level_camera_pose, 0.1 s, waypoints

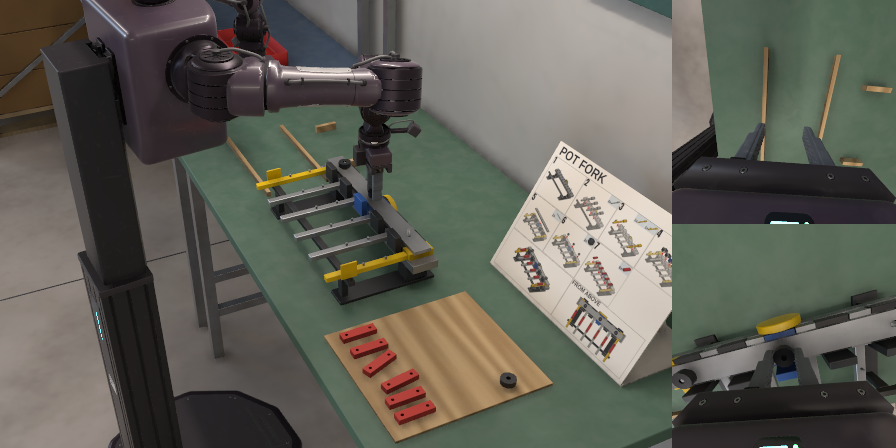R 60 974 1615, -1 100 0, 24 0 -97, 29. L -230 936 1994, 0 100 0, 91 0 41, 54. Base. Camera 1084, -1 55 84, 100 3 0
R515743654499600500524500403029 L442734749500600500591500541054 B500500500

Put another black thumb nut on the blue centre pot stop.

R516743654500600499442499418000 L443734749500600500591500541054 B500499500
